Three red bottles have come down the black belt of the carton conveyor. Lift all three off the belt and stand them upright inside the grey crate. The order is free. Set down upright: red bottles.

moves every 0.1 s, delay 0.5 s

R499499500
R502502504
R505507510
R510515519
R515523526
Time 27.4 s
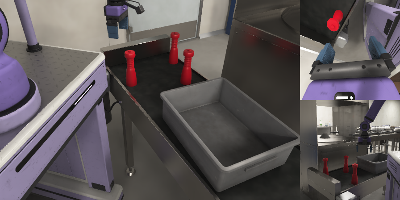C537 R468596488500600500472500404094e444459436

R516531527
R512536522
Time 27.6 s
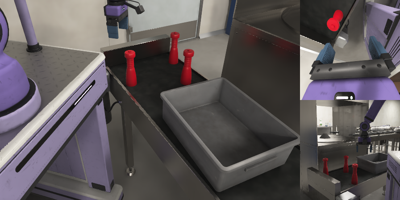C537 R468596488500600500472500404094e444459436

R507534515
R503526507
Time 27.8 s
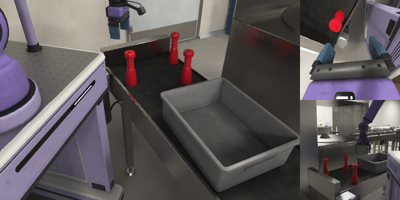C537 R469598490500600500472500404094e445461437

R500514502
R499504500
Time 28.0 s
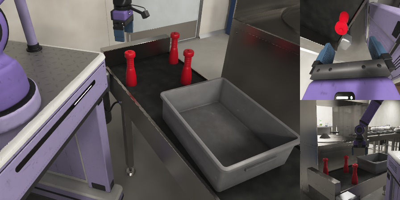C537 R474605497500600500472500404094e447467442

hold
R499499499
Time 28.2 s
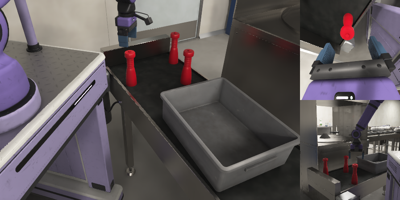C537 R476613501500600499472499404094e450475448

hold
hold
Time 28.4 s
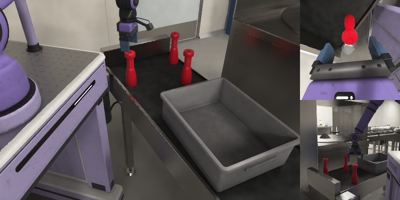C537 R477618503500600499472499404094e452480451

hold
R498498499
hold
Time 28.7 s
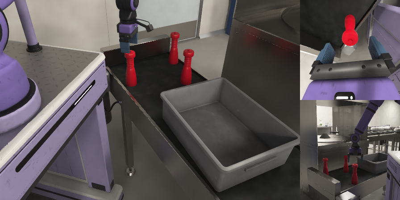C537 R477619503500600500472500404094e452481452

hold
R499500500
R500506499
R500514499
R500523500
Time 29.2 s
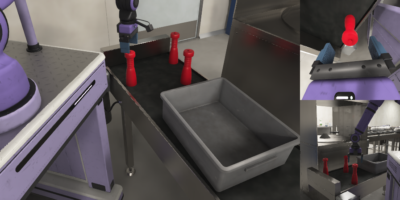C537 R477619503500600500472500404094e452481452

R500528500
R500526499
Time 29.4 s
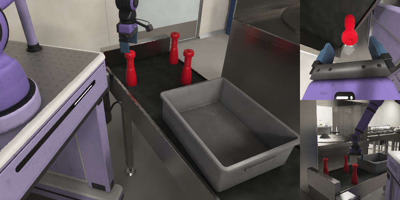C537 R477618503500600500472500404094e452481452

R499518499500500499460
R499509500501500499460
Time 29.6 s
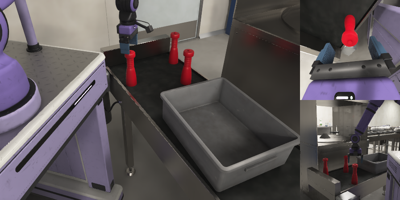C537 R477621502500600500472500404094e452482452

R499503500501500500460
R499500499500500500460
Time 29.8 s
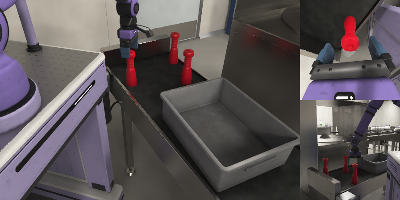C537 R477626503500600500472500404094e453486454

R499499499500500500460
R499499499500500500490
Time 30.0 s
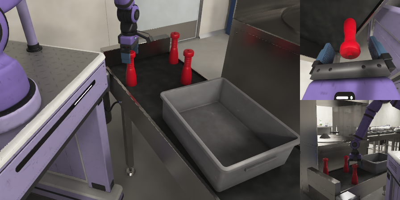C537 R477631502500600500472500404094e454491456

R499499499500500500490
R499499499500500500490
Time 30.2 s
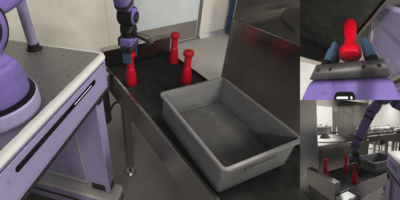C537 R477634503500600500472500404054e454492457

hold
hold
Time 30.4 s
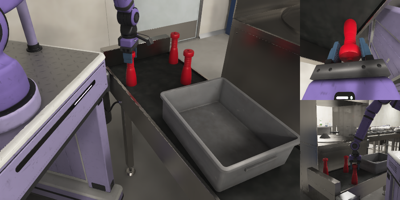C537 R477634503501600500472500404048e455493457

hold
R499491500
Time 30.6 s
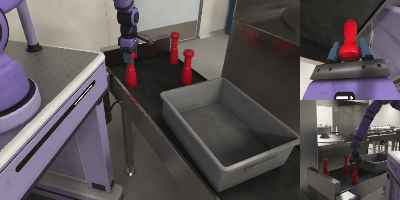C537 R477634503500600500472501404048e455493457

R499482500
R499474500
R499469499
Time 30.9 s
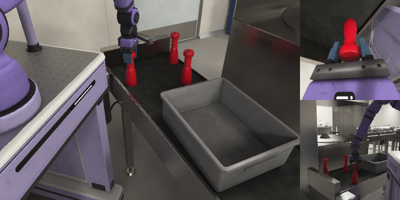C537 R477634502500600501472501404048e455492457

R499473499
R499480499
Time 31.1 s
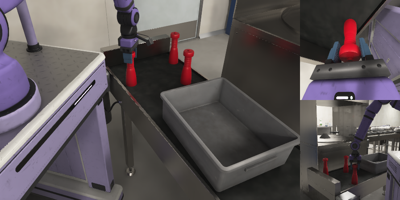C537 R477633502500600500472500404048e455492457

R499489500
hold
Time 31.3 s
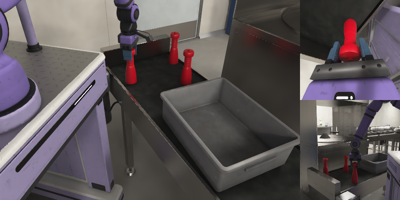C537 R477629503500600500472500404048e454490456

hold
hold
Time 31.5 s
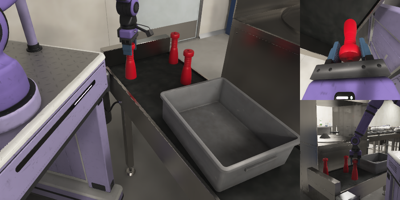C537 R477624503500600501472501404048e453485454

R500490498
R502480496
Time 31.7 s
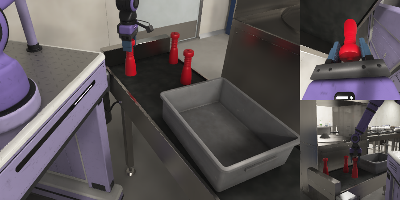C537 R477619502500600501472501404048e452482452

R508470489
R514465480
R522465471
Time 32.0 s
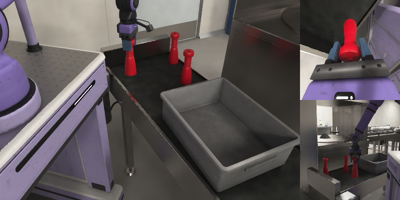C537 R477619503500600500472500404048e452481452

R527472465
R530479463499500500490
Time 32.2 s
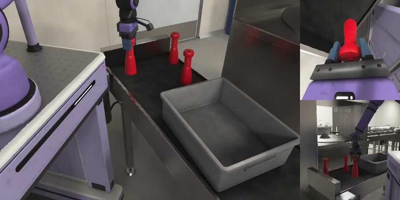C537 R478616502500600500472500404048e452480451

R532483461499500500490
R534487459500500500490
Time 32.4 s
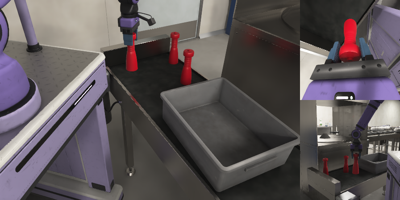C537 R480609499500600501472501404048e452476448

R534490459
R534492459
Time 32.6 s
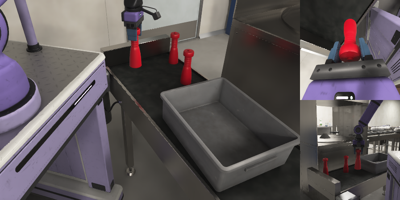C537 R485602492500600501472501404047e453469441

R534493458
R533495459
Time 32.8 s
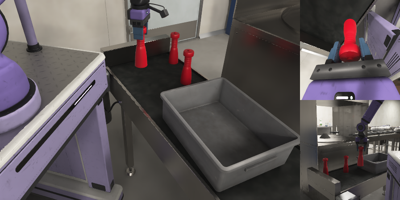C537 R492598484500600500472500404047e456465435

R533497458
R534498458e522499472
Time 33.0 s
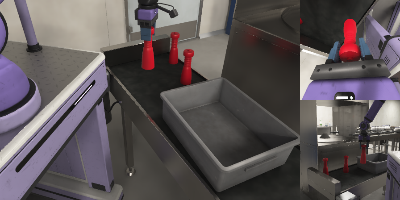C537 R500596475500600500472500404047e461462428

R533498458
R533498458
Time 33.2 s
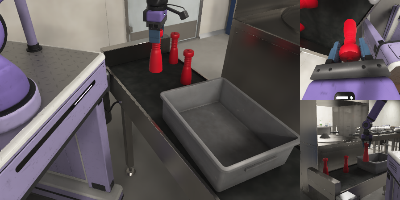C537 R508594466500600500472500404047e465460422

R533498459
R533499459
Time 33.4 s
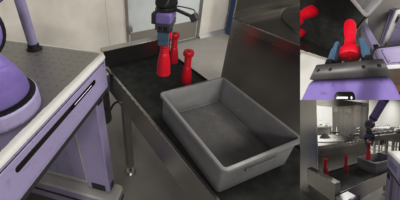C537 R515594456500600500472500404047e469459417

R534499458
R533500459
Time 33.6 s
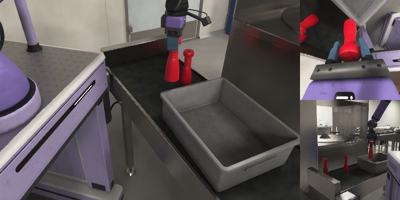C537 R521593449500600500472500404047e474459411

R534502458
R534505459
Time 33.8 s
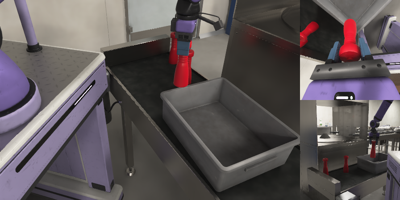C537 R530593438500600500472500404047e478459405

R533508459
R532513459
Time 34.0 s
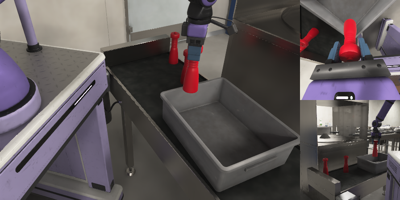C537 R538593429500600500472500404047e482460399

R530518462
R528525466
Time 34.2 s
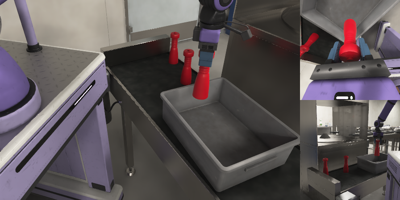C537 R545594419500600500472500404047e486461393

R525533469
R520540476
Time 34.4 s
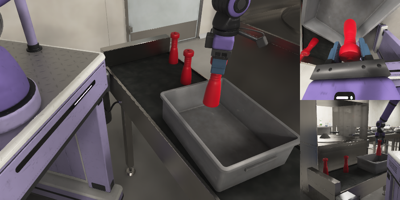C537 R553595410500600500472500404047e491463388

R514545483
R507544491
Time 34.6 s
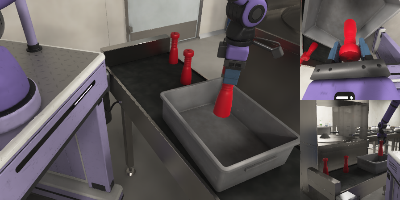C537 R560599401500600500472500404047e496467383

R503539496
R500528499
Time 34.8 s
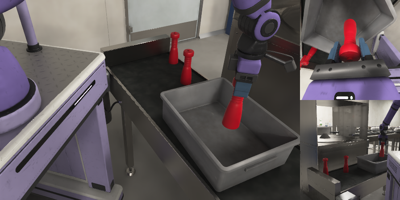C537 R565603396500600500472500404047e501472378

R499518500
R498510501
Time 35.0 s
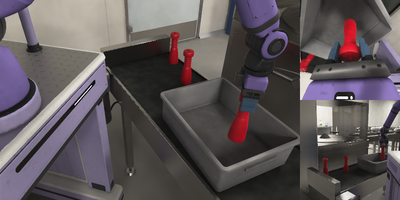C537 R570615389500600500472500404047e507480376

R499506500
R499503500
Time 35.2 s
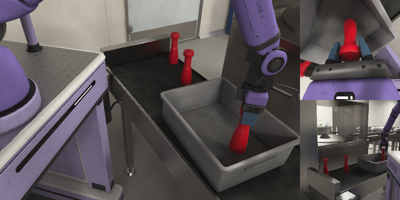C537 R572624387500600500472500404047e512488375

hold
hold
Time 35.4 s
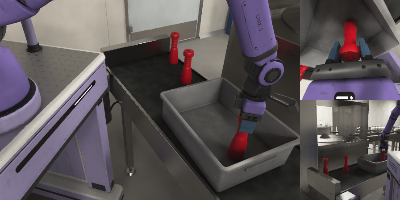C537 R572630387500600500472500404047e515493375

R499499500
hold
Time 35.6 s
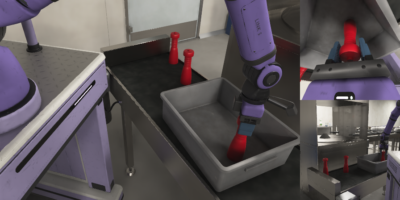C537 R572632387500600500472500404047e515495375

hold
hold
R499499500500500500540
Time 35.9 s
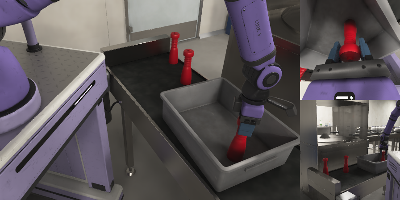C537 R572633387500600500472500404047e516495376

R499499500500500500540
R499499500500500500540
R499499500500500500523
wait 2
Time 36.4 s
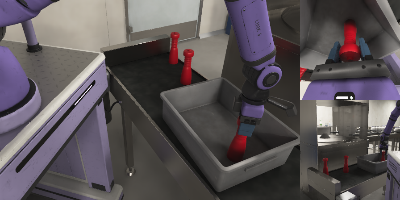C537 R572633387500600500472500404047e516495376

R500495500
R499488500
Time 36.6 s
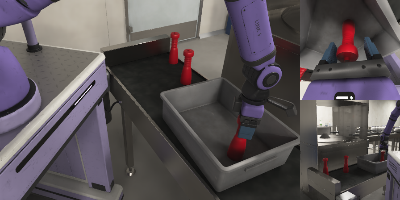C537 R572633387500600500472500404082e516495376

R498478501
R498466504
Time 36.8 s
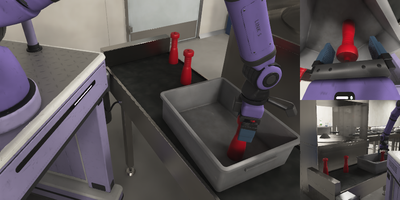C537 R572633387500600500472500404094e516495376

R497460513
R493464527
R489474540
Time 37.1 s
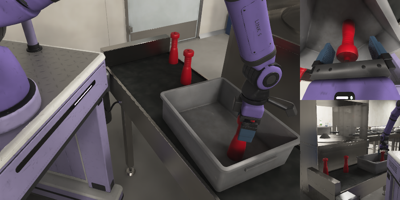C537 R572633387500600500472500404094e515495376

R488485548
R487493552
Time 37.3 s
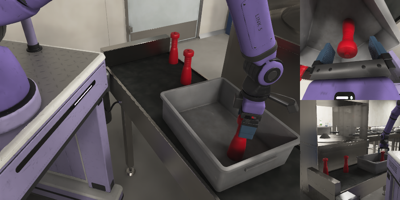C537 R571628387500600500472500404094e514492375

R487497554
R487499553
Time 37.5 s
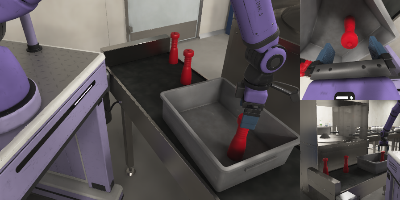C537 R571619390500600500472500404094e510485376

R486499552
R485499552
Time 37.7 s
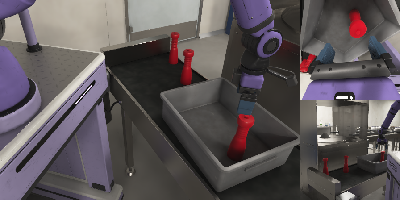C537 R569613398500600500472500404094e507481382

R486499553
R486499554
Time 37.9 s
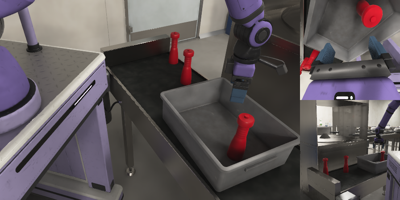C537 R566612410500600500472500404094e505481389

R487499552
R486499552
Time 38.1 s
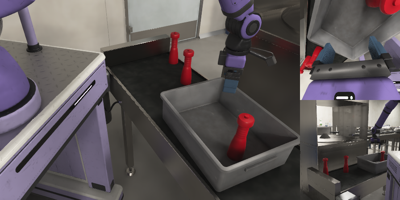C537 R565612419500600500472500404094e503481396

R486500552
R486500554
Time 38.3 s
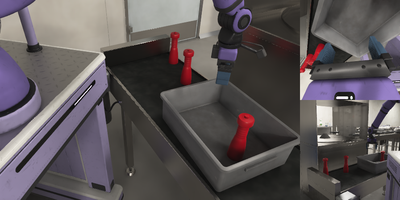C537 R561612433500600500472500404094e500482403

R487500552
R487501552
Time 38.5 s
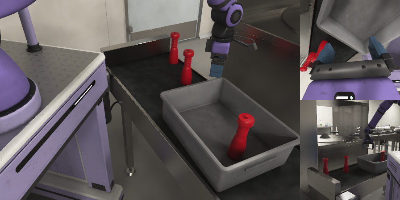C537 R558612445500600500472500404094e498484411

R486502553
R487503551
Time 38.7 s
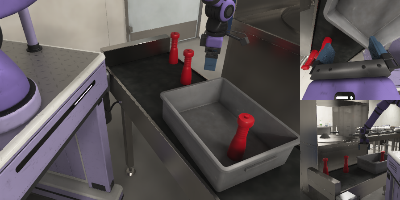C537 R556612454500600500472500404094e496486417

R488506547
R489508541
